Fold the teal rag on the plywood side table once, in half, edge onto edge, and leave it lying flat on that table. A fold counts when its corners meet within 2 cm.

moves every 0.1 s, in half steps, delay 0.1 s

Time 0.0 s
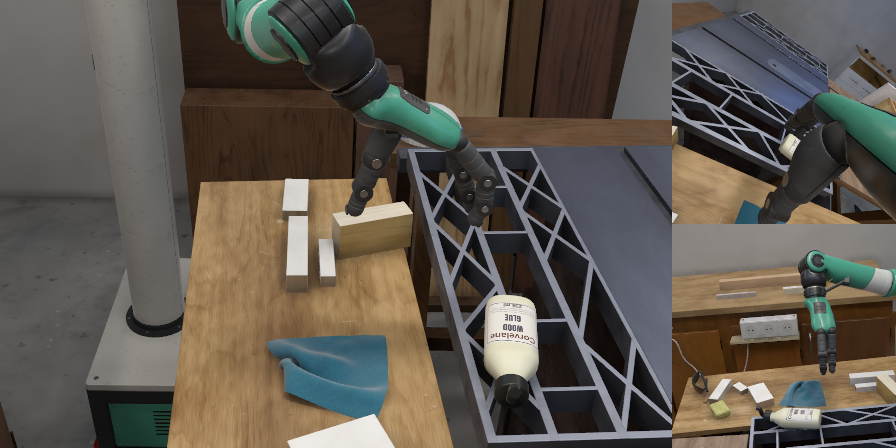C534 R527630455500600500600500500119t521487652i530630654m506630655

hold
Ri499500500m500498500
Ri497500500m500476498
Ri494500500m501446482
Ri493500499m502434454
Rm502452449
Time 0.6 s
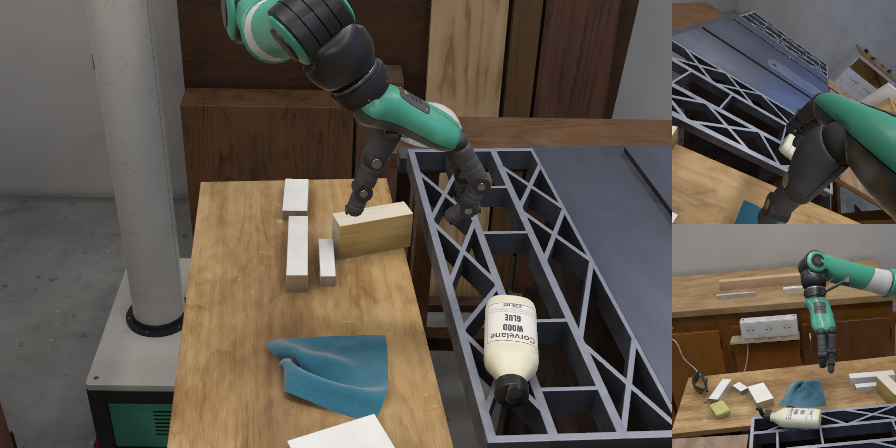C534 R527630455500600500600500500102t521486652i525629653m506588644

Rm502479463
hold
Rm501498492
Rt500502501i499502500m500500494
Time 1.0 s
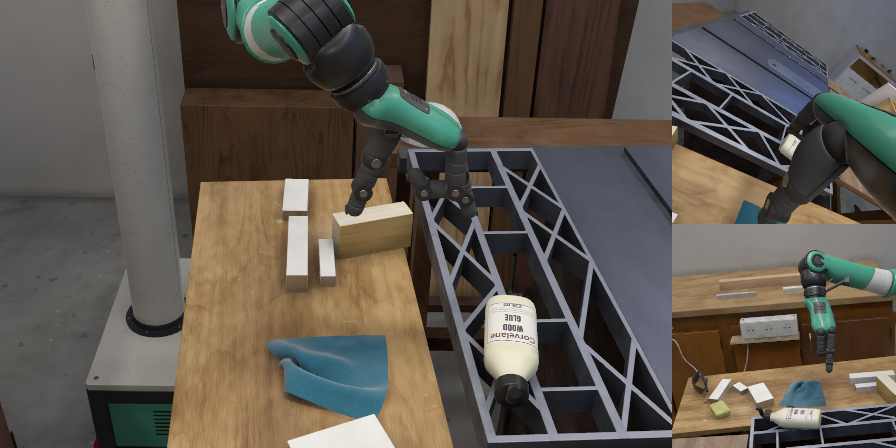C534 R527630455500600500600500500083t521486652i522625654m508554598

R494504500500510500500m500500496
R486508501500524500500t500501500i500499500
R480512501500532500500t500501501i500498501
R478514499500534500500t500503501i500497501
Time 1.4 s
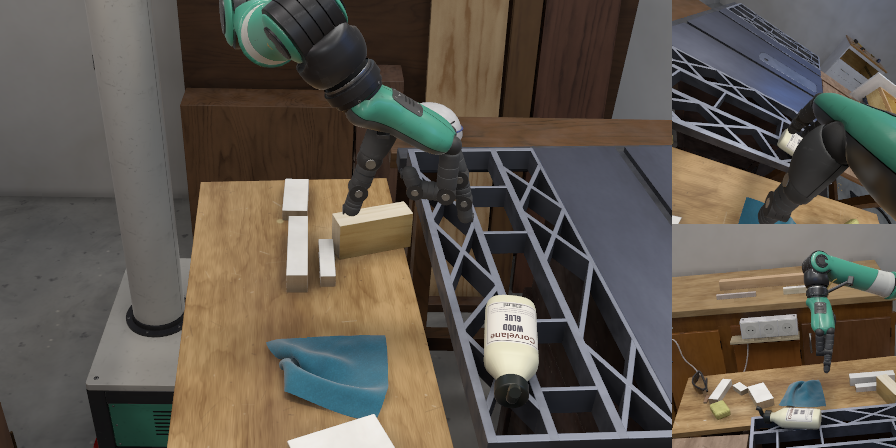C534 R525631455500600500599500488082t522488652i521626654m509554593

R480514499500534500500t500504501i500495501
R480514501500534500500t500509502i500491502m500500498
R480514501500534500500t500502500i500498500m500500499
R480516499500534500500t500502500m500500501
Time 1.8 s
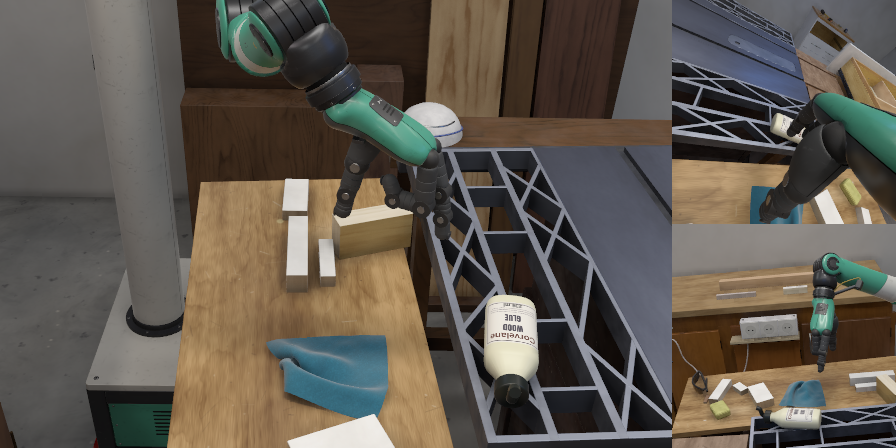C534 R521634455500600500594500465074t522493654i521620655m509554593

R480514497498534500500t500507501i500493501m500500499
R480514497498534500500t500501500i500499500m500500501
R478514499500534502500t500502499i500497499
R478514499500534502500t500500499m500500501
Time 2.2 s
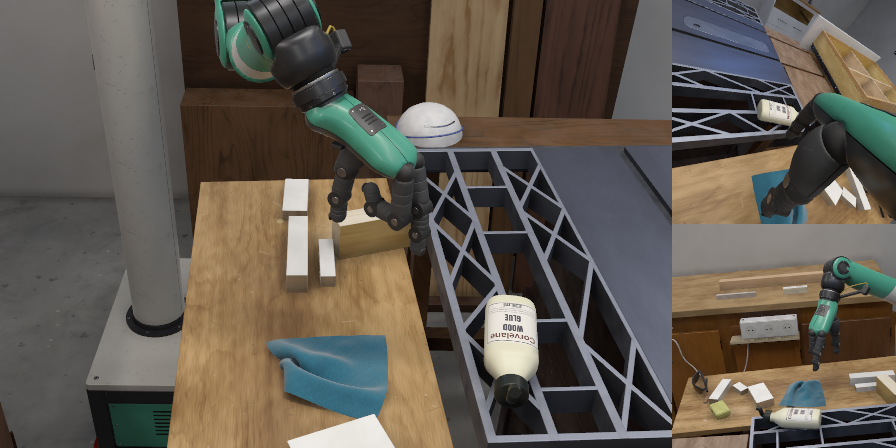C534 R516637454501600500579500439067t522498654i521616656m509554592

R480514501498534500500t500502499i500498499
R480514501498534500500t500504500i500496500
R480514499500534500500t500505500i500494500
R480516499500534502500t500505500
